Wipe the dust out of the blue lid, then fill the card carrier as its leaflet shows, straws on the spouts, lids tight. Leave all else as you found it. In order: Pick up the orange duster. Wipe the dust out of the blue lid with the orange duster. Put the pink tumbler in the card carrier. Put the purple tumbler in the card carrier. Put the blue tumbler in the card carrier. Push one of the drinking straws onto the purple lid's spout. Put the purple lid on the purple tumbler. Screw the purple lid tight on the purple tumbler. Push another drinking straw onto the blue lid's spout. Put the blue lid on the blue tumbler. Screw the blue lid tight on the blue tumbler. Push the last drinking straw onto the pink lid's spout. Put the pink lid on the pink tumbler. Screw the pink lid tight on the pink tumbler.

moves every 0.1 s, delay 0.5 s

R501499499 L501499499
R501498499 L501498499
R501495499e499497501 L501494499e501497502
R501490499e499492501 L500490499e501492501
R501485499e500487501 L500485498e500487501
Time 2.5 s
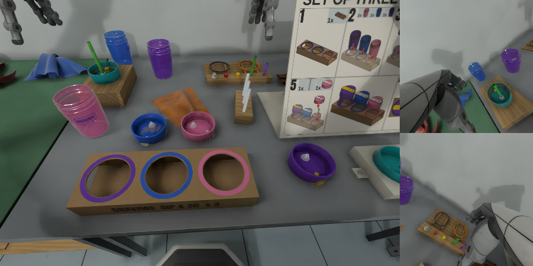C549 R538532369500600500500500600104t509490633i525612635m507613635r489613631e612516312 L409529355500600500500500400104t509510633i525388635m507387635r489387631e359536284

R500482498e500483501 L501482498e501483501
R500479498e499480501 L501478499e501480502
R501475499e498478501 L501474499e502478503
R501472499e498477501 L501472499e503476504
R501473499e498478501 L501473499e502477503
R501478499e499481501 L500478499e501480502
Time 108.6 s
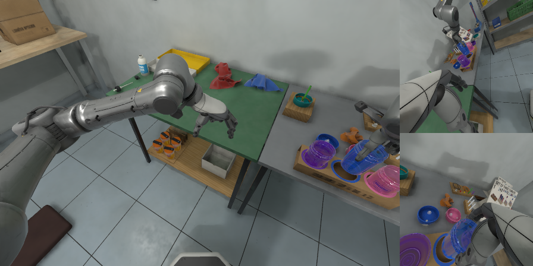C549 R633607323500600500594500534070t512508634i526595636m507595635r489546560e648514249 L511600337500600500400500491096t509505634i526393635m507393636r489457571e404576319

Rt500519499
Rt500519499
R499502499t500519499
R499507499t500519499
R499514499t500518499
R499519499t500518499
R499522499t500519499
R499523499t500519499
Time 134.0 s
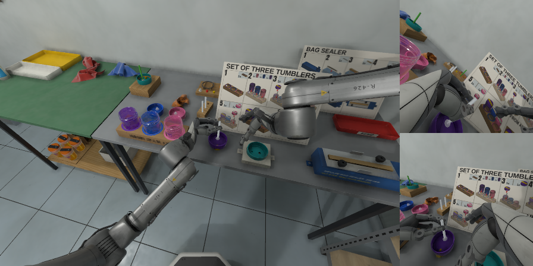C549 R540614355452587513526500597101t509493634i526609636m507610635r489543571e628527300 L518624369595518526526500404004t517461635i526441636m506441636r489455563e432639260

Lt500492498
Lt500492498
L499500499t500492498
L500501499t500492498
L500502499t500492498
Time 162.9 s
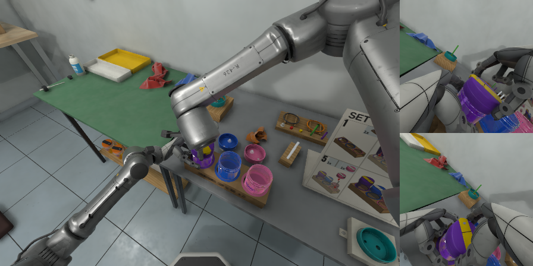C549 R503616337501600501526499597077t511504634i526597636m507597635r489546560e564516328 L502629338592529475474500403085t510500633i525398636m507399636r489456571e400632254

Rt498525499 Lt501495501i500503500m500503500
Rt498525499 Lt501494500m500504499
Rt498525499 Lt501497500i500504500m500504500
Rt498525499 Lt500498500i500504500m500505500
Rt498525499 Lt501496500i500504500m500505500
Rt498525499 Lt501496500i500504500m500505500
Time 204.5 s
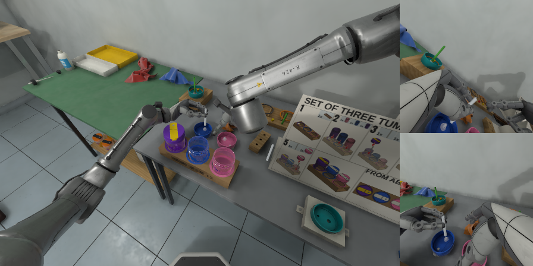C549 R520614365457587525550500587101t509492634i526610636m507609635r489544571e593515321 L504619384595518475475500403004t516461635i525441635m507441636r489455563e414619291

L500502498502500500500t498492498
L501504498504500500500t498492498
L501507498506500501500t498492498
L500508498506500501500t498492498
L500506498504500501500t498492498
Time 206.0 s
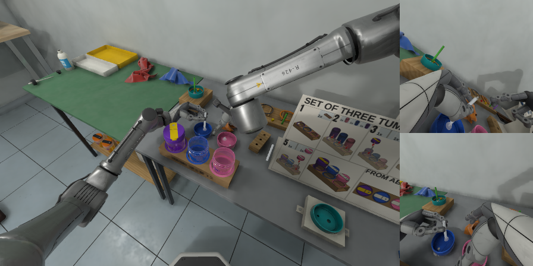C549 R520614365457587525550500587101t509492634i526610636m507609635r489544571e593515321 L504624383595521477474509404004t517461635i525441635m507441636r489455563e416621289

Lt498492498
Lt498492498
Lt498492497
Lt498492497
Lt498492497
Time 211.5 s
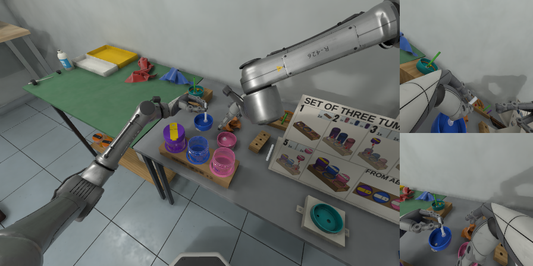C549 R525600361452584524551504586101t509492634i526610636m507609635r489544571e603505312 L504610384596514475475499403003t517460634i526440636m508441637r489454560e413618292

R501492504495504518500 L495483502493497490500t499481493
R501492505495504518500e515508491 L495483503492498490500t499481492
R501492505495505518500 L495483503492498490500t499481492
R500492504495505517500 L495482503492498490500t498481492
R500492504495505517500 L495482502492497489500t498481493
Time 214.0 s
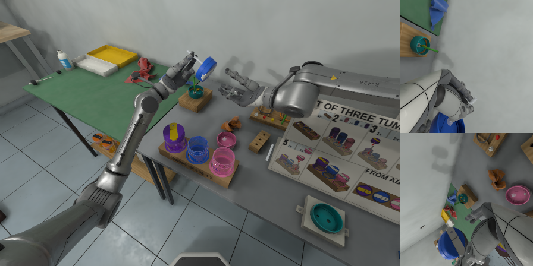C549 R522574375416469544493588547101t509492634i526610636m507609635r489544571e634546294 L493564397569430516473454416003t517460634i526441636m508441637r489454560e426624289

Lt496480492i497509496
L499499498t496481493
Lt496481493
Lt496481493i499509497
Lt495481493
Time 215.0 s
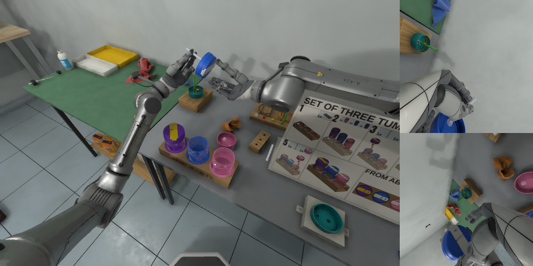C549 R515570380419465547489588546101t509492634i526610636m507609635r489544571e629553300 L493563397566428518472453416003t517460634i525440636m508441637r489454560e427624289

Lt494481493i498509496
R497499500 Lt494481493
R494498502500501501500 Lt494481492
R489497504499501501500 Lt494480493
R486496506499502500500 Lt494480493
R485495507 Lt494481493
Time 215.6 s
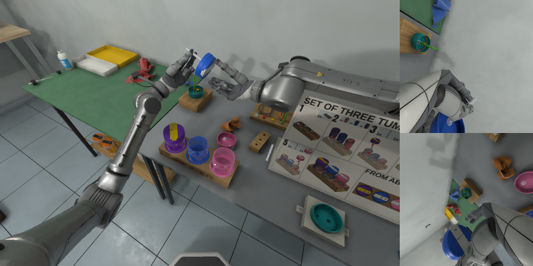C549 R515570380419465547489588546101t509492634i526610636m507609635r489544571e629553300 L493563397566428518472453416003t517460634i525441636m508441637r489454560e427625289

R486495506500501500500 Lt494480492
R490495504 Lt494480492
R493496502 Lt494481492
Lt494481493
R498498499 Lt494481493
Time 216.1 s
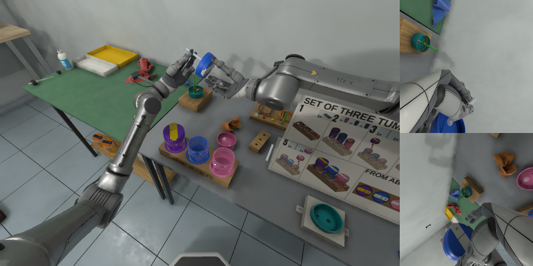C549 R510569382420465548489588545101t509492634i526610636m507609635r489544571e625556304 L493563397566428519472453416003t517460634i525441635m508441636r489454560e427625289

Lt494481493
Lt494480492
Rt500501500i500502499m500499500 Lt494480492
Rt501504500i500498500m500495500 Lt494480492
Rt501508500i500495500m500492500 Lt494481493
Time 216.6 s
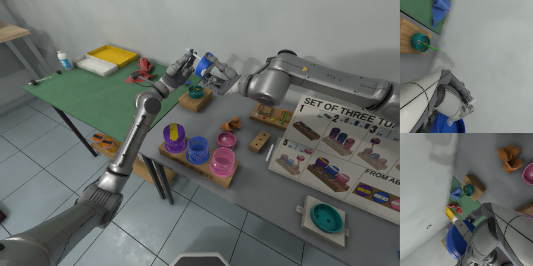C549 R507568384420465549489588545101t509492634i526610636m507609635r489544571e622557306 L493563397566428518472453416003t517460634i525441635m508441636r489454560e427625289

Rt502510500i500494499m500490500 Lt494481493
Rt502510500i500497498m500489500 Lt494481493
Rt502510500i500498498m500490500 Lt494480492
Rt500499500i500497499m500501500 Lt494480492
Rt500499500i500493500m500501500 Lt494480492
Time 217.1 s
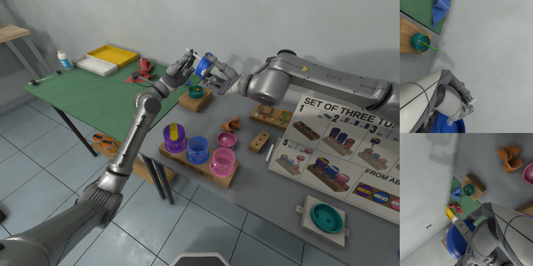C549 R507568384420465549489588545091t510497634i526604637m507605635r489544571e622557306 L493563397566428518472453416003t517460634i525441635m508441636r489454560e427625289

Rt500503500i500501500m500499500 Lt494481493
Rt501514501i500498501m500494500r500500498 Lt494481493
Rt502523499i499494500m500490499r500500497 Lt494481493
Rt501526499i499488501m500487499r500500497 Lt495480492i499508497
Rt501524498r500500497 Lt495480492
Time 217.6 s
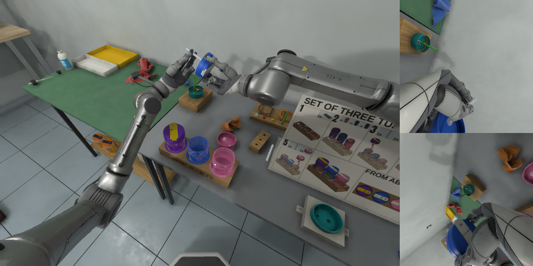C549 R507568384420465549489588545081t511502634i526598636m507599635r489544571e622557306 L493563397566428518472453416003t517460634i525441635m508441636r489454560e427625289

Rt501524498i499488500m500486498r500500497 Lt495480492
Rt501524498i499488500r500500497 Lt495481493
Rt501524498r500500497 Lt495481493
Rt501525498m500487499r500501497 Lt495481493
Rt501525498r500501497 Lt495483494i498507498m498509496
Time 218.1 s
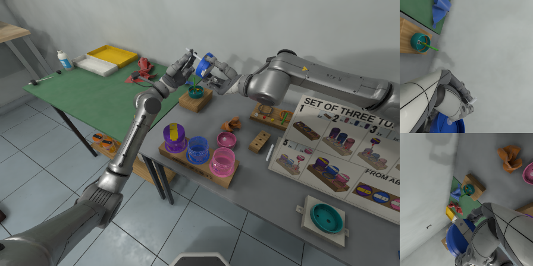C549 R507568384420465549489588545077t511506634i526599636m507599635r489544568e622557306 L493563397566428518472453416003t517460634i525441635m508441637r489454560e427625289

Rt501525498r500501497 Lt498493498i499503499m499504498
Rt501525499r500501498 Lt500501500i500500499m501500500
Rt501525499 Li501499500m501499500
Rt501525499r500502499
Rt501525498 Lt500500499i500499500m500499500
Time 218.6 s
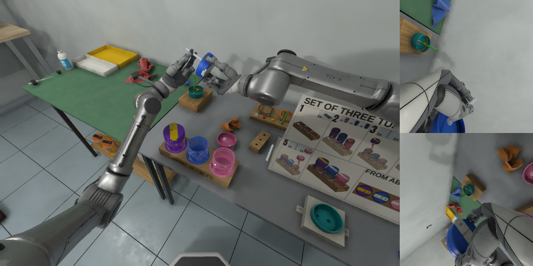C549 R507568385420465549489588545077t511505634i526598636m507598635r489544563e622557306 L493563397566428518472453416003t517460634i525441635m508441637r489454560e427625289

Rt501525498 Lt500502500i500498500m500498500
Rt501525498 Lt499506500i499494500m500493499r500501502
Rt501525498 Lt498509500i500491500m499489499r500501506
Rt501524498 L496501498t498511500i500489500m499488499r500501507
Rt501524498 L493505497t498511500i500489500m499489499r500501506
R500499498t501524498 L488512495t498511500i500489500m499490500r500501505
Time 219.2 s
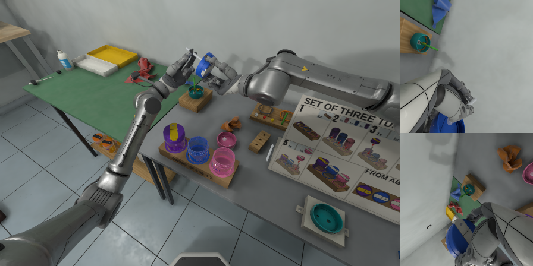C549 R507568385420465549489588545077t511505634i526598636m507598635r489547560e622557306 L493563397566428518472453416007t517462634i526439635m509439637r489454560e427625289

R502500497t501525498 L483517494t498511500i500489500m499490500r500501504
R509503492t501525498 L477522492t498511500i500489500m500490500r500501503
R518507487500499498500t501525498 L473525491500500502500t498511500i500489500m500489500
R521508485499498494500t501524498e515475488 L475521490501500506500t498511500i500489500m500489500
R520506487498497489500t501524498e512455493 L480513490502500510500t498511500i500489500m500489500
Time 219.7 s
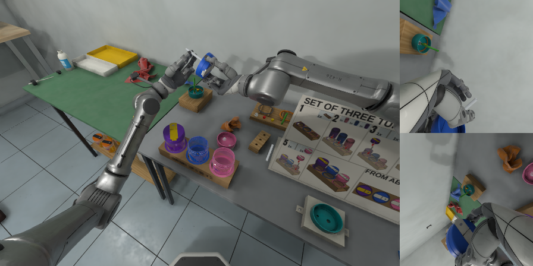C549 R507568384420465549489588545077t511505634i526598636m507598635r489547560e622557306 L491564397566428519472453417032t515474634i526426635m508425635r489455567e425625288

R515503490497496485500t501524498e504442497 L485505490503500514500t498510500i500489500m500490500e471489498
R511501493497496482500t501525499e496438500 L487500491503500516500i500493500e474488500
R509499494497496481500t501524499e491441501 L488497491503500517500t500502500e477487500
R509499494496495481500t501524498e491453500 L489498491503500517500
R509499494496495481500t501525498e493467499 L490497491503500517500
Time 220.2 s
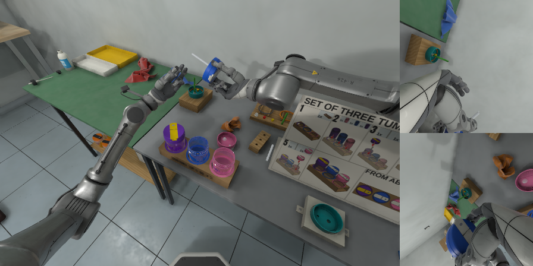C549 R513571380418468548492589545077t511505634i526598636m507598635r489547560e628553301 L480576393569430519474452416066t512491634i526409636m507409636r489457571e410625281

R508499494496495481500t501525498 L491497491503500517500
R508500494496495481500t501524498 L491497491503500517500
R507499494497495481500t501524498 L490497491503500517500
R507500494497495481500t501524498 L490497491503500517500
R507500494496495481500t501524498 L491497490504500517500
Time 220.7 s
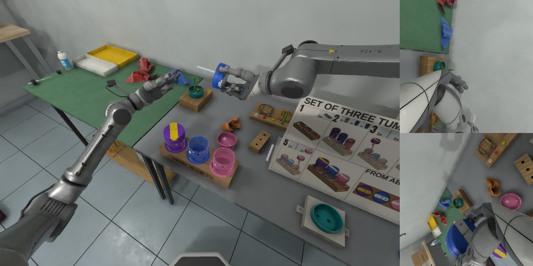C549 R520573377410497543516590540077t511505634i526598636m507598635r489547560e628526300 L474578389586451516488451414085t510500634i526399636m507399636r489457571e397619280

R507500495496495481500t501524499 L491497490504500517500
R507500495497495481500t501524499 L491497491503500517500
R507500495497496481500t501524498 L491497491503500517500
R507500495496496481500t501525498e482483509 L492497491503500517500
R506500494496496481500t501525498 L492498490503500517500
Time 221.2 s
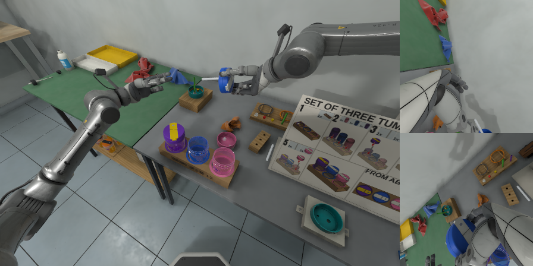C549 R525575374412534533545582536077t511505634i526598636m507598635r489547560e624515300 L469578384597482515505454411085t510500634i526399636m507399636r489457571e384610279

R506500494497496481500t501524498 L492498491503500517500
R506500495497495481500t501524498 L492497491503500517500
R507501495496495481500t501524498 L492497491503500517500
R506502495496496481500t501524498 L493497490503500517500
R506501495497496481500t501524499 L493497490503500517500
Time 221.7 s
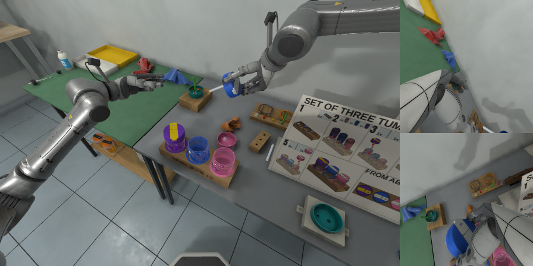C549 R529577371426563523567565536077t511505634i526598636m507598635r489547560e617506303 L464579380598512515518464409085t510500634i526399636m507399636r489457571e376601280

R506501494497496481500t501524499 L493498490503500517500
R506501494497496481500t501525498 L493498491503500517500
R506502495497495481500t501525498e470489510 L493497491502500517500
R506502495497495481500t501525498 L494498490502500517500
R506502494497496481500t501525498 L494498490503500517500
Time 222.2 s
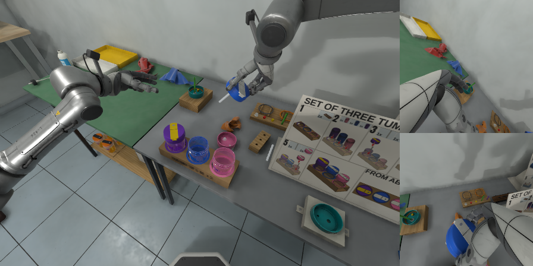C549 R533579368447583514581545538077t511505634i526598636m507598635r489547560e609501306 L460579376591538517528475407085t510500634i526399636m507399636r489457571e370593280

R506502494497496481500t501525498 L495498491503500516500
R504502496497497485500t501524498 L496498492502500513500
R503501497498498489500t501524498 L497499494501500510500
R503501498499498494500t501524498 L499499497501500506500
R502500498t501525498
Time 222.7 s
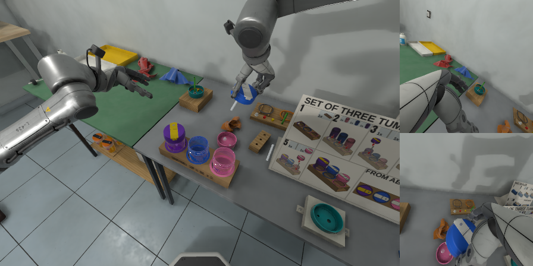C549 R538580365480598504588516544077t511505634i526598636m507598635r489547560e594494311 L455579371573565520534491407085t510500634i526399636m507399636r489457571e366581283

Rt501525499
Rt501524499
Rt501525498
Rt501525498
R502500499t501525498
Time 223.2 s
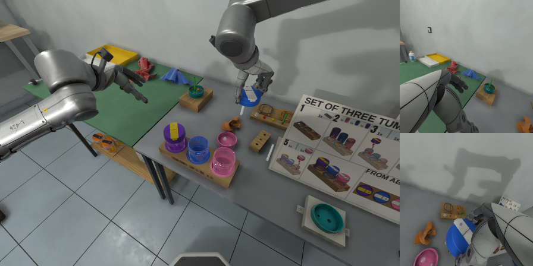C549 R541581364500600500588500548077t511505634i526598636m507598635r489547560e587493314 L452579369560576523536500407085t510500634i526399636m507399636r489457571e365577284

R503500499t501524498 L503499498
Rt501524498
Rt501524498
Rt501525498 L501499499
Rt501525498
Rt501524498 B498500503
Rt501524498 B491499515
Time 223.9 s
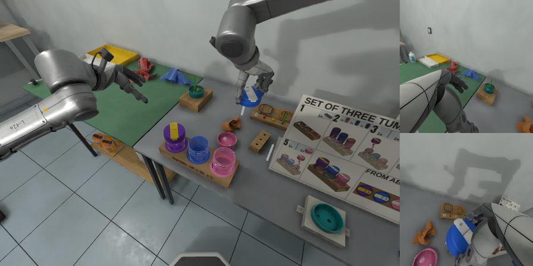C549 R541581363500600500588500548077t511505634i526598636m507598635r489547560e587493314 L453579369561576523535500406085t510500634i526399636m507399636r489457571e365577284

Rt501524498 B480498533
Rt501524498 B470497549
Rt501524499 B464496558
Rt501525499 B463495561
Rt501525498 B467496556
Rt501525498 B474497544
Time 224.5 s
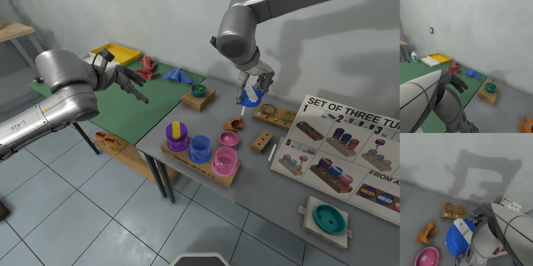C549 R541582363500600499588501548077t511505634i526598636m507598635r489547560e588493312 L453580368560576523535500406085t510500634i526399636m507399636r489457571e365577286

Rt501525498 B485498526
Rt501524498
Rt501524498
Rt501524498
Rt501525498
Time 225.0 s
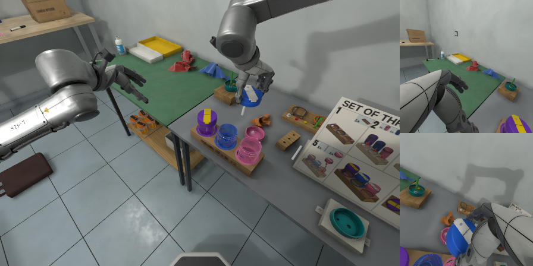C549 R542581364500600500588500548077t511505634i526598636m507598635r489547560e588493315 L453579369561576523535500406085t510500634i526399636m507399636r489457571e366578286

Rt501525498i498489500
Rt501524498
Rt501524498
Rt501524498
Rt501525498
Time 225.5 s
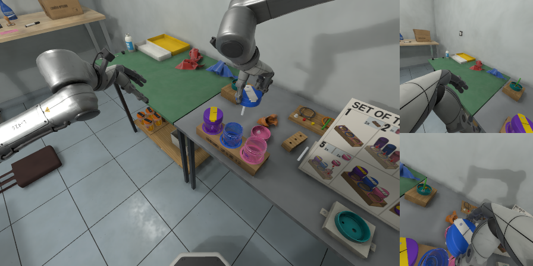C549 R541582363500600500588500548077t511505634i526598636m507598635r489547560e587493313 L453580369560576523535500407085t510500634i526399636m507399636r489457571e365577284

Rt500525499
Rt500525499 L502499497
R500500498t500525498 L507501495501499499500
R499501498500499500500t500525498 L515505492502497497500
R497503498500497500500t500525498 L527511487504495494500
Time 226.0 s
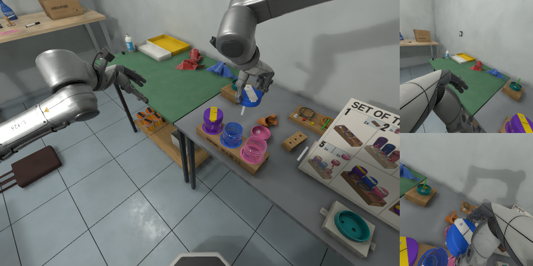C549 R541582363500600500588500548077t511505634i525598635m507598635r489547560e587493313 L453580369560576523535500407085t510500634i526399636m507399636r489457571e365578284

R496503497500496500500t500524498 L537515482506493492500
R496504497500496500500t500524498 L543517479506492491500
R495504497500496500500t500524498 L545517478506492490500
R495504497500496500500t500525498 L546518478507492490500e546551499
R495504496501496501500t500525498 L545518478507491490500e549548496
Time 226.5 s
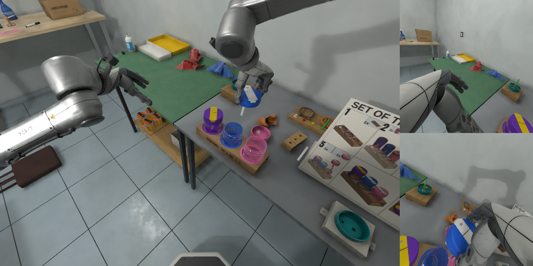C549 R541582363500600500587500550077t511505634i525598635m507598635r489547560e587493314 L459582366563573528539501408085t510500634i526398636m507399636r489457571e369584285

R495504496501496501500t500525498 L545518478506491490500e551546492
R494504497500496500500t500524498 L545518478506492490500e552542487
R494504497500496500500t500524498 L545519478507492490500e551538483
R494504497500496500500t500524498 L544519478507492490500e549534480
R495503496500496500500t500525498 L544518479506492490500e547528479
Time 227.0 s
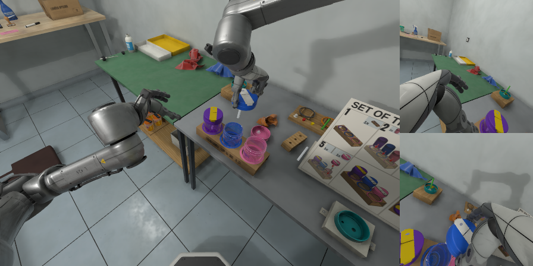C549 R538585362500600500583500556077t511505634i525598635m507598635r489547560e585494315 L481590356568557546554503416085t510500634i526398636m507399636r489457571e391611286

R495503496500496500500t500525498 L541516480506493490500e543522479
R496503497500497500500t500524498 L532512484505495492500e532515484
R496502498500498500500t500524498i499489500 L521508489503496495500e521509490
Rt500524498 L510504495
Rt499525498 L503501498501500499500
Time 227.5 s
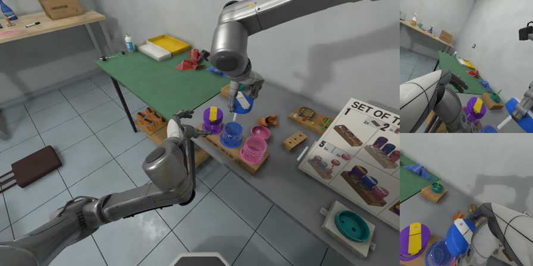C549 R535587361500600500579500561077t511505634i525598635m507598635r489547560e584495316 L502598347569540561565502424085t510500634i526398636m507399636r489457571e413627279

Rt499525498
Rt499525498
Rt499524498
R500499499t499524498 L499500499
Rt499524498
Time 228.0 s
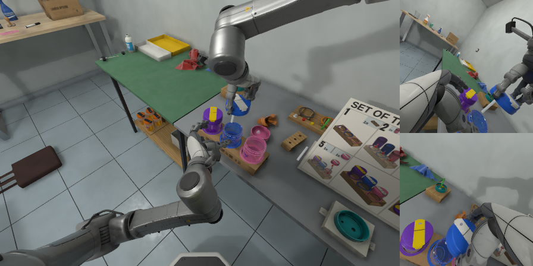C549 R533589361500600500576500565077t511505634i526598635m507598635r489547560e583495316 L514603341567529568571500430085t510500634i526398636m507399636r489457571e428635272

R499498499t499525498
Rt499525498
R499499499t499524498
Rt499524498
Rt499524498
R500502499t499525498 L501502500
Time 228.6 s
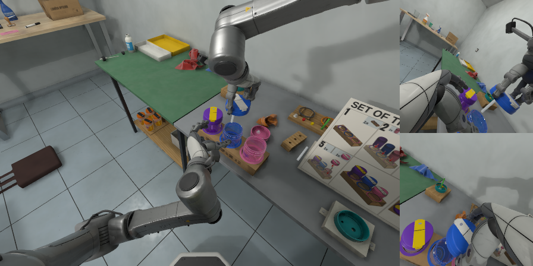C549 R533589361500600500576500565077t511505634i526598635m507598635r489547560e583495316 L514603341567529568571500430085t510500634i526398636m507399636r489457571e428635271

R500506499t499525498 L502508502
R499514499t499524498 L505517505
R499522499t499524498 L508525508e499501498
R500526499t499524498 L510531509e499501499
R500528498t499524498 L510533510e500500499
R500524498t499524498 L509529508e501500499
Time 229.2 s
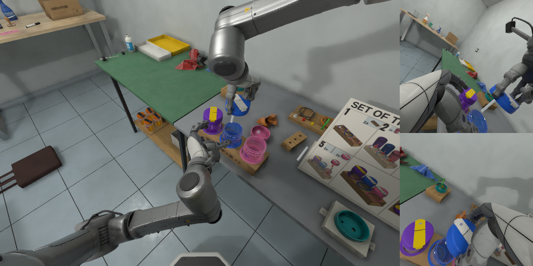C549 R533590361500600500576500565077t511505634i526598635m507598635r489547560e582496317 L514605342567529568571500430085t510500634i526398636m507399636r489457571e427635271

R500518498t499524498 L507521506
R499509499t499524498 L504512503
R499503499t499524498 L501504500
R500500499t499524498
Rt499524498
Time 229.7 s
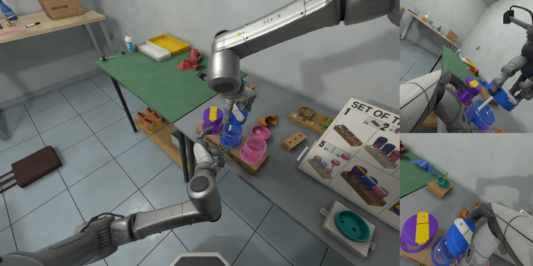C549 R533603360500600500576500565077t511505634i526598635m507598635r489547560e580503321 L519620347567529568571500430085t510500634i526398636m507399636r489457571e427635269

Rt499524498
Rt499524498
Rt498524498
Rt498524498 L499499499
Rt498524498
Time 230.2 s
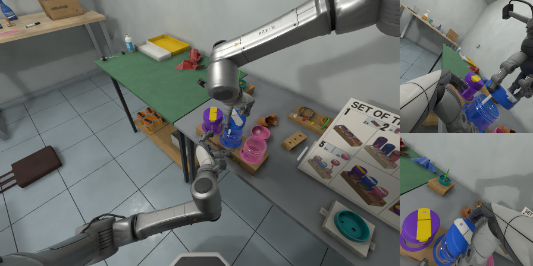C549 R533606361500600500576500565077t511505634i526598635m507598635r489547560e579505322 L520623348567529568571500430085t510500634i526398636m507399636r489457571e428636269

Rt498524498
Rt498524498
Rt498524498
R500500499500500501500t498524498
R503505501497500504500t498524498 L500500500
R506510503493500507500t498524498 L502500502
R507513504492500508500t498524498 L505501504
R506514503494500507500t498524498 L506502505
R502511500497499505500t498524498 L506502506
R498506498499500502500t498524498 L506502506
R495503495t498524498 L506502506
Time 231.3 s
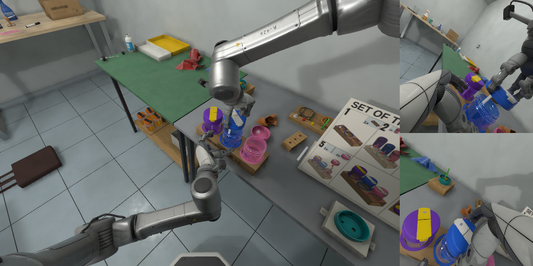C549 R533607361496600497576505564077t511505634i526598635m507598635r489547560e584508322 L520624348567529568571500430085t510500634i526398636m507399636r489457571e428636269

R494501494t498524498 L506503507
R495500495t498524498i500490501 L507502507e507497509
R496501497t498524498 L507502507e507496509
R497502497502500498500t498524498 L507502506e507497507
R498502497504500496500t498524498i499489500 L507503506499500500500e507498506
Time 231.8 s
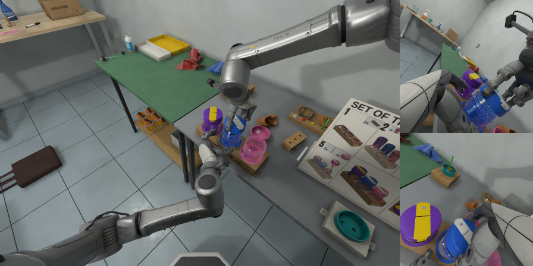C549 R534613362488599489575517564077t511505634i526598635m507598635r489547560e588512322 L523625351567529568571500430085t510500634i526398636m507399636r489457571e430635271

R497501497505500494500t498524498 L506503506
R497501497506500492500t498524498 L506502507
R497502498506500493500t498524498 L506502506
R499502499505500494500t498524498 L506502506
R501503499t498524498 L505501504
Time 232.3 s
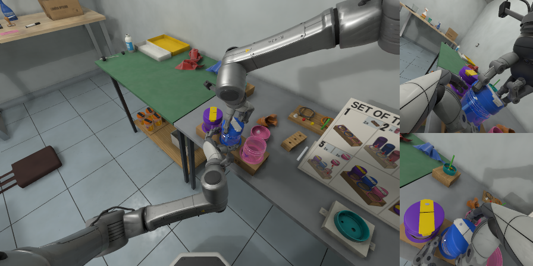C549 R532614360490599491576514564077t511505634i526598636m507598635r489547560e584512323 L528627356567529568571500430085t510500634i526398636m507399636r489457571e435634274

R502502500t498524498 L503500502
R501501500t498524498 L501500500
Rt498525498
Rt498525498
Rt498524498
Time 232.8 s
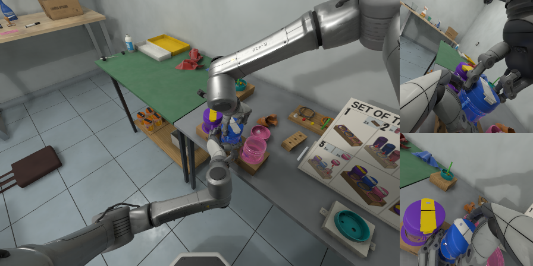C549 R532616360501600500576499565077t511505634i526598635m507598635r489547560e577512325 L531629360567529568571500430085t510500634i526398636m507399636r489457571e439633276

R500500499t498524498 Li500501500m500501500
Rt498524498 Lt500497500i500504500m500505500
Rt498525498
Rt498525498 Li500504500m500505500
Rt498524498 Lt500498500i500504500m500505500
Rt498524498 Lt500498500i500504500m500505500
Rt498524498 Lt500498500i500504500m500505500
